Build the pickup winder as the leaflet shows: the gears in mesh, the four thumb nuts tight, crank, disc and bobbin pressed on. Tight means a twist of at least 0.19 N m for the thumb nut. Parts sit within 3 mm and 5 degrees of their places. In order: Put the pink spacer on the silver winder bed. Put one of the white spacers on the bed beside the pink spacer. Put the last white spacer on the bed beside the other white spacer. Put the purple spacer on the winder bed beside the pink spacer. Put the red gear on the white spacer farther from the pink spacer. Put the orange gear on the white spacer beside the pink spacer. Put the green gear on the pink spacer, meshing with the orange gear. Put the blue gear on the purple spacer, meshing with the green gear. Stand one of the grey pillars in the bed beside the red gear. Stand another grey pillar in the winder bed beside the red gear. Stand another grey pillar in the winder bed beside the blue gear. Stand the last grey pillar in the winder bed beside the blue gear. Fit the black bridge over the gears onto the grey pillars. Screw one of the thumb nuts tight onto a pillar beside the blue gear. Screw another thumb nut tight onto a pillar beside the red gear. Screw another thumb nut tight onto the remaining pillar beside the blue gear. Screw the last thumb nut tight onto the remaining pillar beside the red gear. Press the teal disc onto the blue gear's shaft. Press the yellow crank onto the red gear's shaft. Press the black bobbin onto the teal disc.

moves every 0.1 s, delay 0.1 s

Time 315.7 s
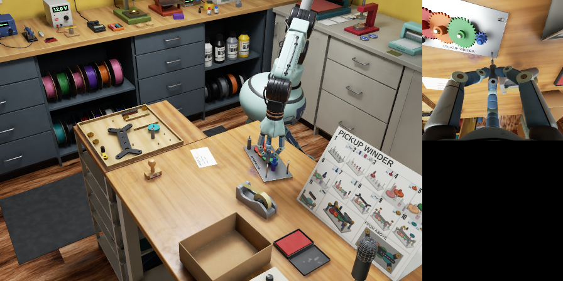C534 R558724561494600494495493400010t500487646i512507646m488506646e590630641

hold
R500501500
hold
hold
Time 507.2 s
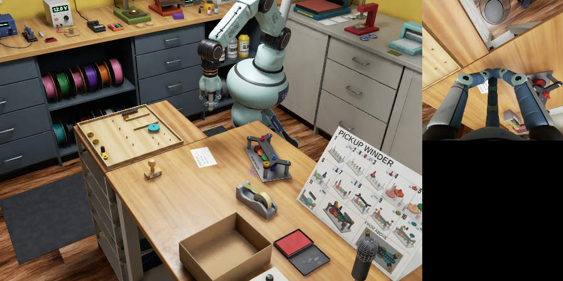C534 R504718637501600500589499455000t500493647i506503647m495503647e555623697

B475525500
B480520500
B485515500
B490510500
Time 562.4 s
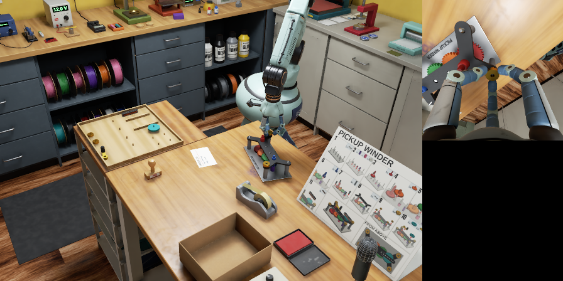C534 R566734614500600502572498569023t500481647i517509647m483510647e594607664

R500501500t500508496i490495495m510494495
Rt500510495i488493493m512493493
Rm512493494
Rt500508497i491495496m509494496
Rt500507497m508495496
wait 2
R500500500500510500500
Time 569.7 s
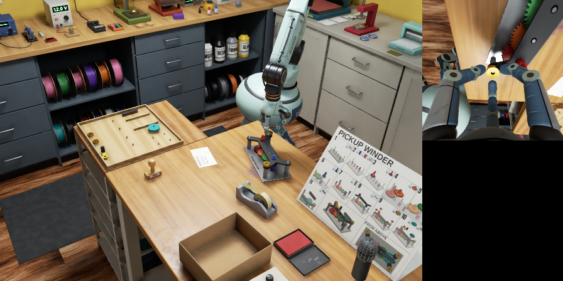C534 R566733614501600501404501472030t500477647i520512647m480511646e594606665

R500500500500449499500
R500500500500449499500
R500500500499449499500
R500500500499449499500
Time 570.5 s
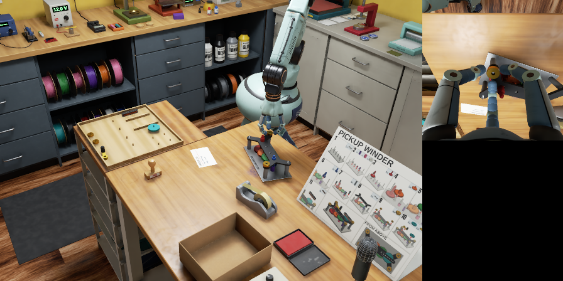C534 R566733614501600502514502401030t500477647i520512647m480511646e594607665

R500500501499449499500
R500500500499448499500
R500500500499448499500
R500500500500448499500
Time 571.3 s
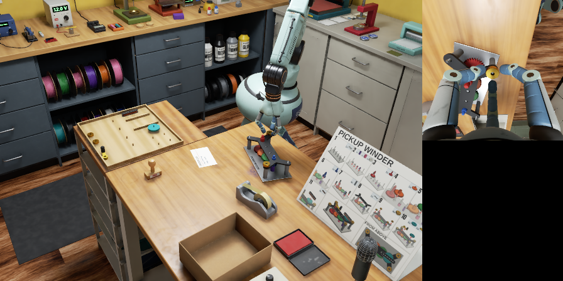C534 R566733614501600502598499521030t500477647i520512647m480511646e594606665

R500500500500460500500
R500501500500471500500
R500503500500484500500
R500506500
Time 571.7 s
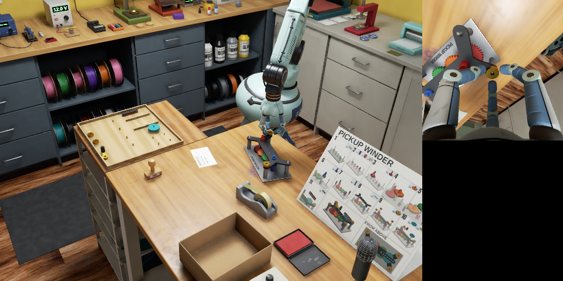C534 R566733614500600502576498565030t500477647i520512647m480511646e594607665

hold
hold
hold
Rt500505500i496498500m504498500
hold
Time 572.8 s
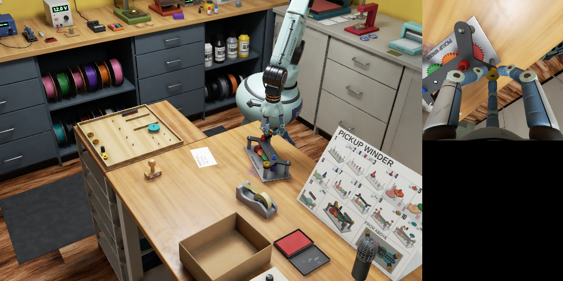C534 R566734614500600502573499569021t500482646i516509646m484510646e594607664

Rt500508497
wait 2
R500500500500509500500
R500500501500521500500
R500500501500533500500
R500500500500542501500
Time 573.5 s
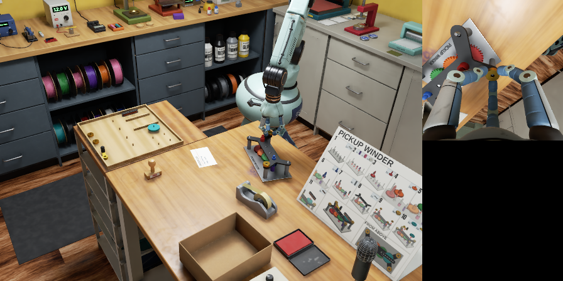C534 R566734614501600502585499552021t500482647i516508646m484510646e594607664

R500500500500546501500t500509496i490496496m510492495
R500499500500547501500i491497496m508492495
R500500500500547501500
R500500500500546501500
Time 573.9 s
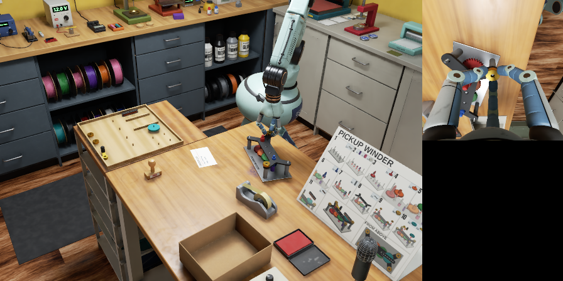C534 R566734614500600501599500487021t500482646i516508646m484510646e594607664

R500499501500546500500t500508497
R500499501500545500500
R500500500500537501500i490498496m508490495
R500500500500527501500
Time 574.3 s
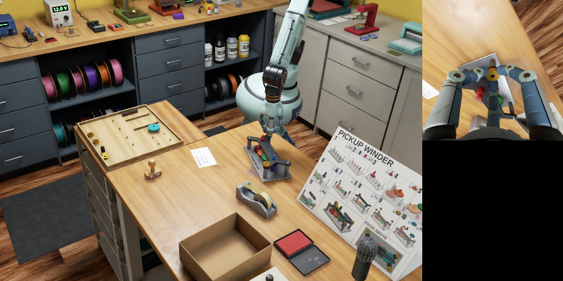C534 R566734614500600501575501433021t500483646i517507646m484512646e594607664

R500499500500515500500i488501496m507488495
Rt500508496i487501495m509487494
Rt500509495i485500494m510486493
Rt500510495i485498493m512487492
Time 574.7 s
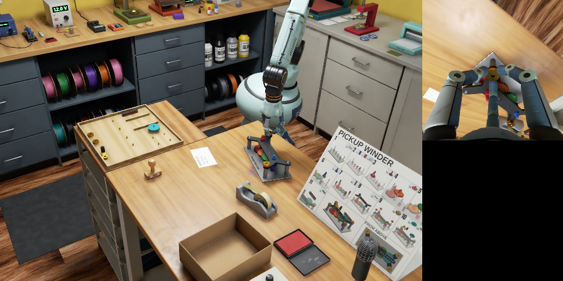C534 R566734614500600501555501417020t500483646i516508646m484511646e594607664

hold
hold
R499500500500517500500m512487493
R499500500500534500500
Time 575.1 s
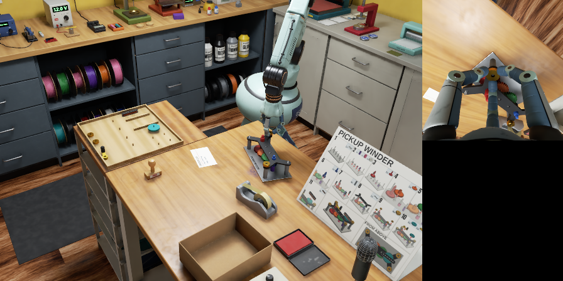C534 R566734614500600501547501412020t500483646i516509646m484510646e594607664

R500500500500541501500
R500500500500539501500
R500500500500524500500
hold
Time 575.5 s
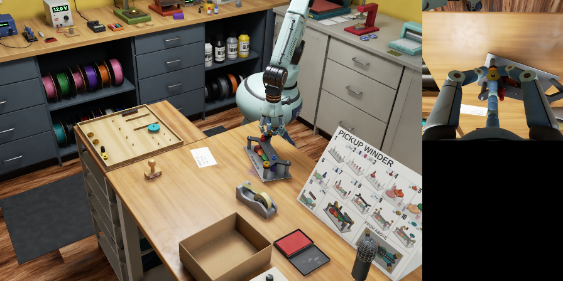C534 R566734614500600501501501400020t500483646i516508646m484510646e594607664

Ri484499494
hold
hold
R499500500500518500500
R499500500500535500500
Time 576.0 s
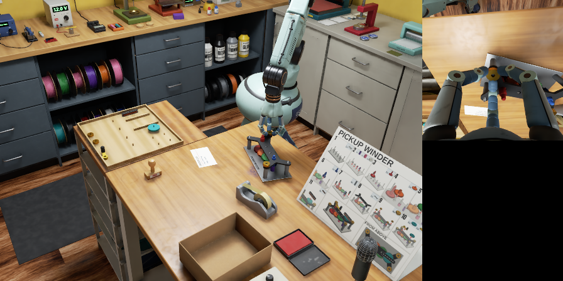C534 R566734614500600501495501400020t500483646i516509646m485510646e594607664

R499500499500540501500
R499500500501538501500
R500500500500525500500
Ri483499493m509486493
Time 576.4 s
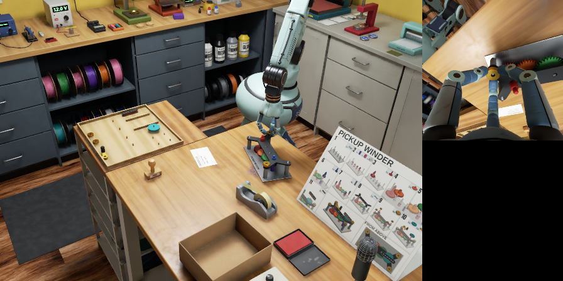C534 R566734614500600502443501418020t500482646i517509646m486510646e594607664

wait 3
Rt500505498i491499497m505493497
Rt500500501i499500500m501500500
Rt500498500i502501500m498501500
Rt500496500i503503500m496502500
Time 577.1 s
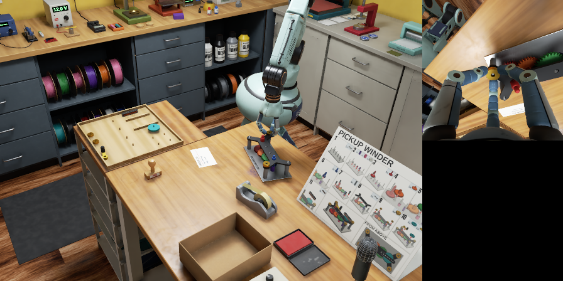C534 R566734614501600501441501419021t500481647i518508647m486511646e594607664

Rt500496499i503503500m496501500
Rm497501500
Rm497500500
Rt500499500i500501500
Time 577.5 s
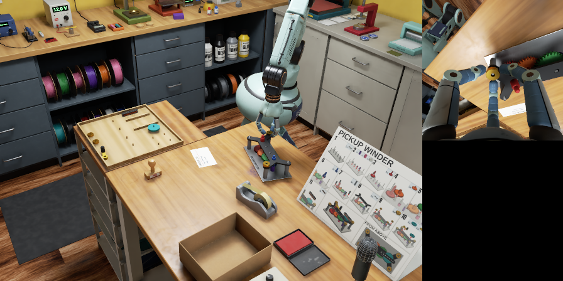C534 R566734614500600501441501419030t500477646i521511647m482513646e594607664

Rm498500500
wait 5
R500500499500493500500t500499500
R500500499500488500500
R500500500500491500500
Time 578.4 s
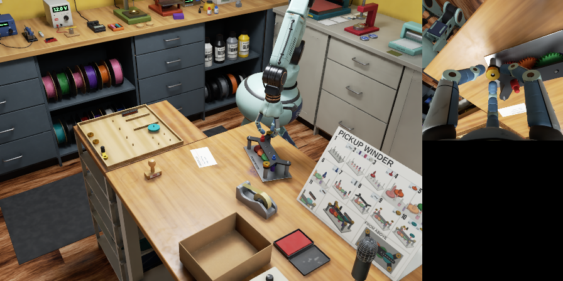C534 R566734614500600501444501417032t500476646i521512647m479513646e594607664

R500501500
hold
R500501500
hold
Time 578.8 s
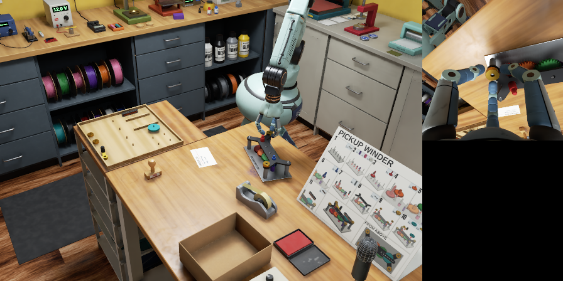C534 R566735614500600501451501413033t500475646i521512647m479513646e594607664

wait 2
Rt500511500i490495500m509494500
hold
Rt500503499i496498498m503498499
Rt500508495i487492492m511493493
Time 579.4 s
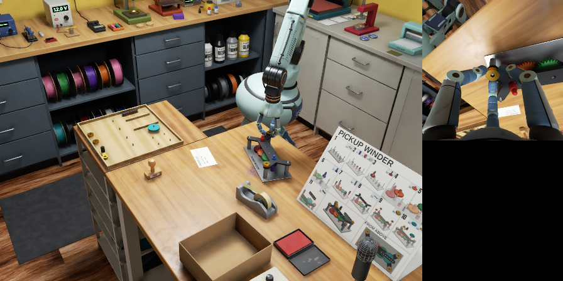C534 R566735614500600501451501413022t500481647i517510648m484509647e594607664

Rt500516490i477487484m521488485
Rt500522487i471484479m527484480
Rm526485481
Rt500518490i475486483m523486484
Rt500520488i472485479m525485481
hold
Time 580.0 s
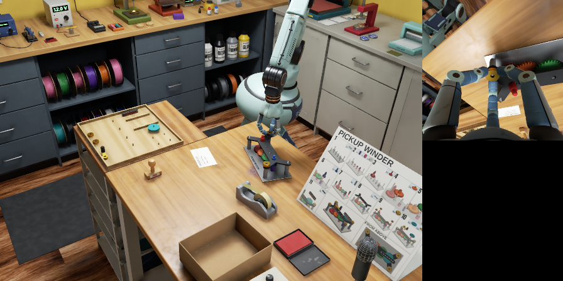C534 R566735614500600501451501413017t500483645i515508646m486508645e594607663

Rt500515492i478489486m519488487
Rt500516492
Rt500518490i475487483m522486484
R500497500t500520488i472485479m525484481
Ri472485480
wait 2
R500498500500507500500
R500498501500514500500
R500497501500518500500
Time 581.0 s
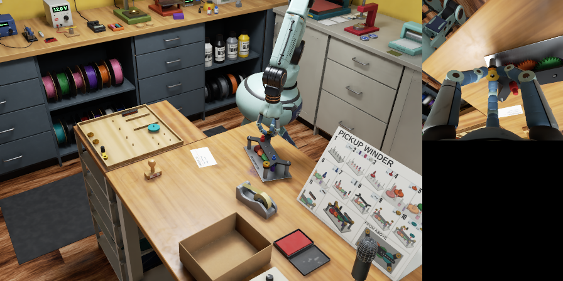C534 R566735614501600501445501417017t500483645i515507646m487509645e594607664

R500498500501518501500
R501498500501518501500i469489479m522481482
R501497500500518500500
R500498501500517500500i469492480m520478482
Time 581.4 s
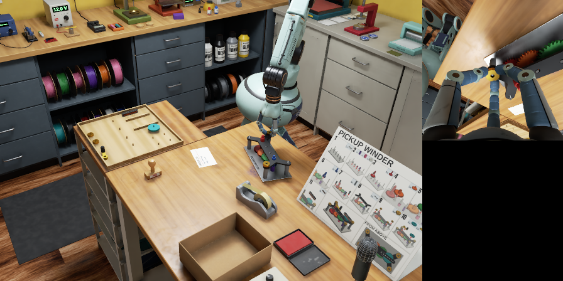C534 R566735614500600502423501437017t500483645i516504645m489512645e594607664

R499498501500516500500t500520489m520476481
R500498501500511500500
R500498501i469493480m518474481
hold
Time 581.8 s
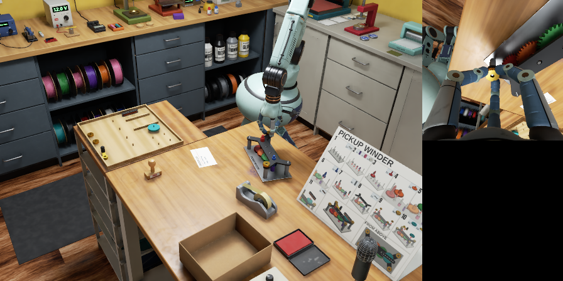C534 R566735614501600502414501449017t500483645i516504645m490512645e594607664

Ri468494480m518473481
hold
hold
Ri468495479m520476480
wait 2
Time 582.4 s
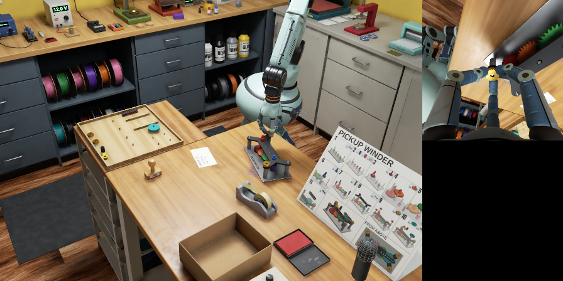C534 R566735614500600502414501449017t500483645i515505645m487509645e594607664

hold
hold
Rt500512494i481495490m513486490
Rt500501499i498499499m502499499
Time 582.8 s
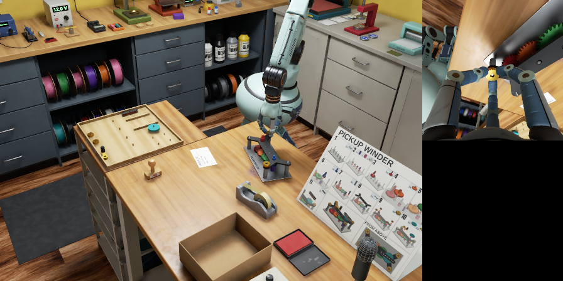C534 R566735614500600502414501449017t500483645i514507645m486508645e594607664

Rt500498500i502500500m499501500
Rt500496500i503502500m497502500
hold
hold
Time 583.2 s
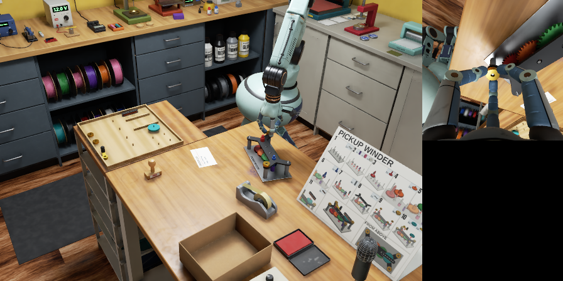C534 R566734614500600502414501449023t500480645i518507646m485511646e594607664

Rt500501500
hold
Rt500499501i502502501m497501501
Rt500497501
Ri502502501m497501501
Ri501502500
Rt500499501m498500500
hold
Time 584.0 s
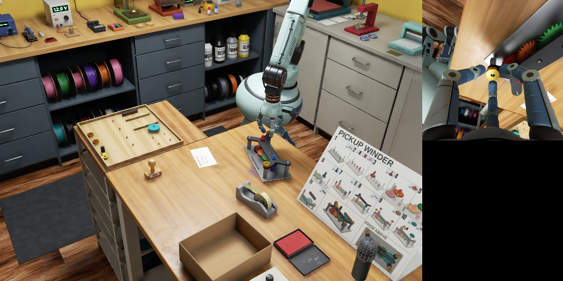C534 R566734614500600502414501449032t500476647i521512646m479512646e594607664

Rm499500500
hold
hold
Rt500499500
hold
R500501500
hold
R500501500
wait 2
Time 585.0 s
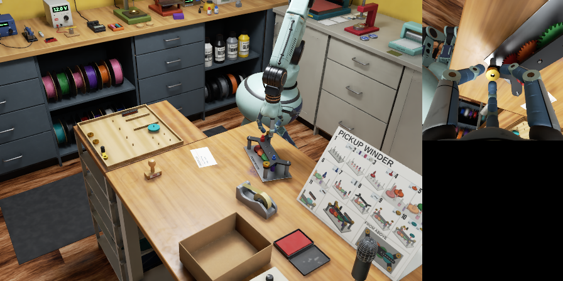C534 R566735614501600502414501449032t500475647i521512646m479512646e594607664

R500500499500496500500
R500500499500491500500
R500500499500485500500
R501500500500480500500
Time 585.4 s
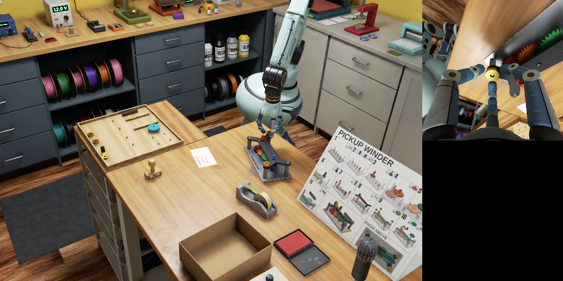C534 R566735614500600502419501442032t500475647i521512646m479512646e594607663

R501500500500478500500
R501500500500478500500
R500500500500477500500
R500500500500479500500
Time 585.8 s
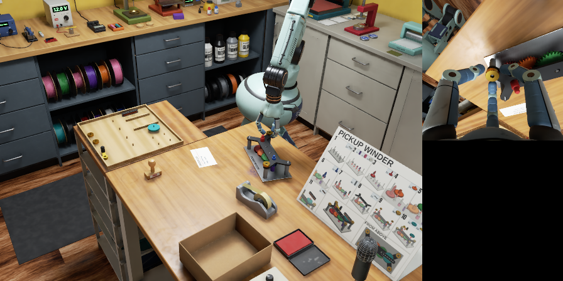C534 R566735614500600502442501419032t500475647i521512646m479512646e594607663

R501500500500488500500
R501500500500496500500
hold
hold
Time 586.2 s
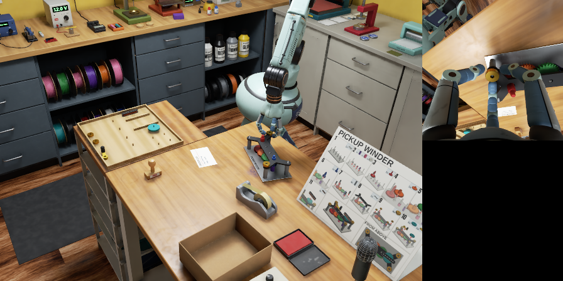C534 R566735614500600502456501410032t500475647i521512646m479512646e594607664

hold
Rt500512500i491495500m510495500
Rt500507497i493496497m507496497
Rt500504500i497498500m503498500
Rt500503499i498499500m503498499
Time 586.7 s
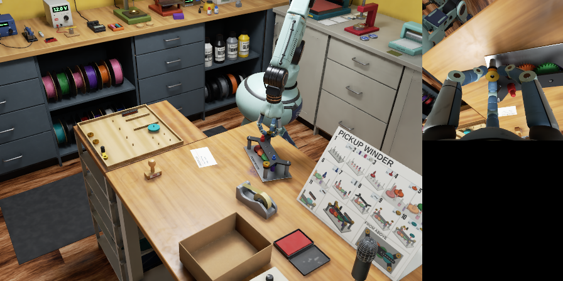C534 R566735614500600502456501410022t500481646i516509646m483510646e594607664

Rt500513495i486492493m515491493
Rt500522489i475486484m526485484
Rt500526485i471483478m531482477
Rt500523487i474485481m528483480
Rt500518491i480489487m522487486
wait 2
R500500499500509500500m522486486
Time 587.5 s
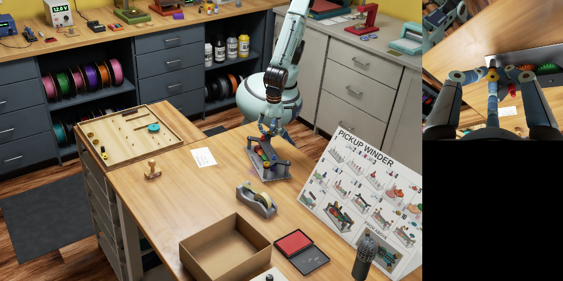C534 R566735614500600502456501410019t500483646i514508646m484510646e594607664

R500500499500517500500
R500500500500520501500t500520490i478489486m523485485
R500500499499521501500t500522488i474488483m525482482
R500500499499521500500t500524486i471488480m526479479
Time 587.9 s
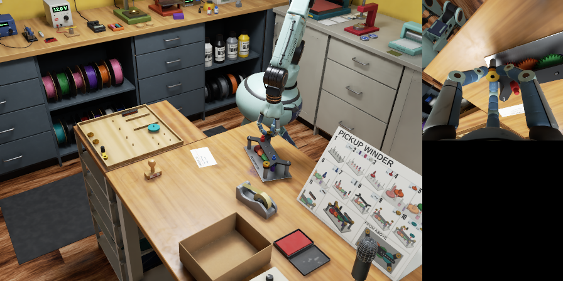C534 R566735614499600502439501421019t500483646i516506646m485512646e594607663

R499499500500521500500t500519490i477494487m520481485
R499499500500520500500m520479485
R500499500500519500500t500522488i473496484m521476482
R500499500500512501500t500524486i470495482m522473479
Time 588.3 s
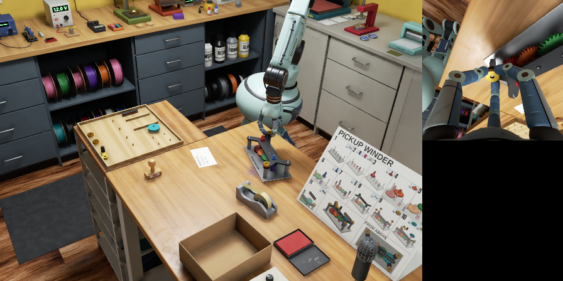C534 R566735613500600502418501443019t500483646i516503645m487514646e594607663

Rt500525485i468496480m522470478
R499499500500501500500i468497481m521469478
Ri468498481m521468477
hold
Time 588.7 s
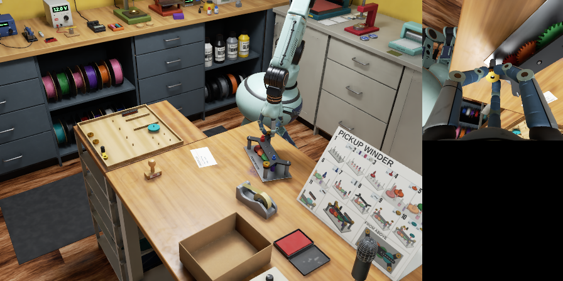C534 R566735613499600502412500452018t500483646i515502644m488515646e594608663

Ri468500482m520467478
Rt501525486m520466477
Rt501525486i467501482
Rt501525486i467501482m520466477
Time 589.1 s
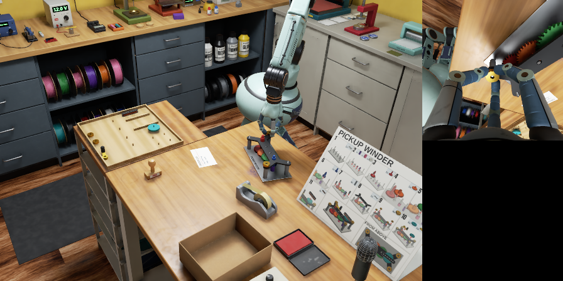C534 R566735613499600502413500452018t500483646i515502645m487514646e594608663

hold
Rt501525485i468502482m520465476
hold
hold
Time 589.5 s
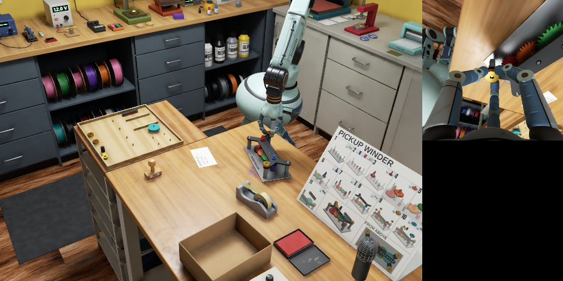C534 R566735613499600502413500452018t500483646i514504645m486513646e594608663

Rt501521489i473501486m519470481
Rt500508496i491498496m509491495
Rt500499500i501500500m500501500
Rt500497500i502502500m498501500
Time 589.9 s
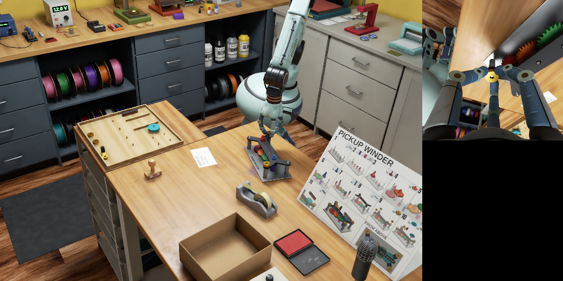C534 R566735613499600502413500452019t500482646i515503645m485514647e594607663

Rt500496500i503504500m495501500
Rt500495500i504507501m493500500
Ri504508501m495499500
Ri503505501m498498500
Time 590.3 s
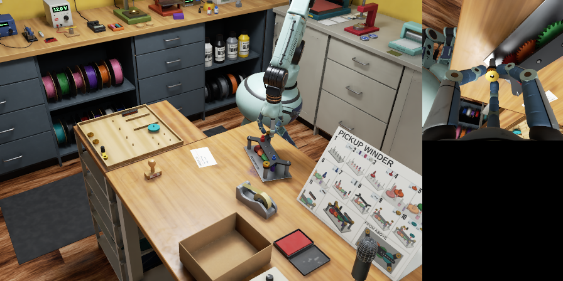C534 R566735613499600502412500452028t500478647i519507646m481515647e594607663

hold
Rm500499500
hold
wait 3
R500500500500497500500
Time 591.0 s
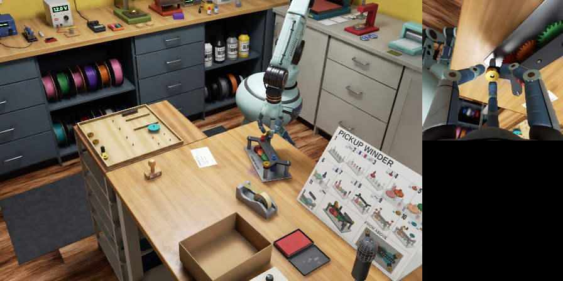C534 R566735613499600502412500452033t500476647i521512646m479513647e594607663

R500500500500492500500
R500500500500486500500
R500500500500483500500
R500500500500481500500
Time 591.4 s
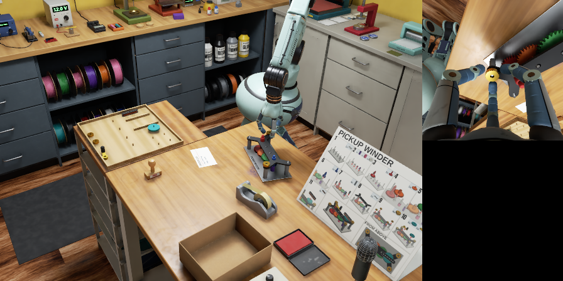C534 R566735613499600502422500437033t500476647i521512646m479513647e594607664

R500500500500481500500
R500500500500480500500
R500500500500481500500
R500500500500481500500
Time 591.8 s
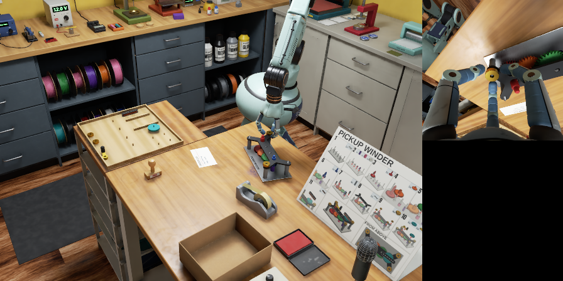C534 R566735613498600501444500417033t500476647i521512646m479513647e594607664

R499500500500482500500
R499500500500488500500
hold
hold
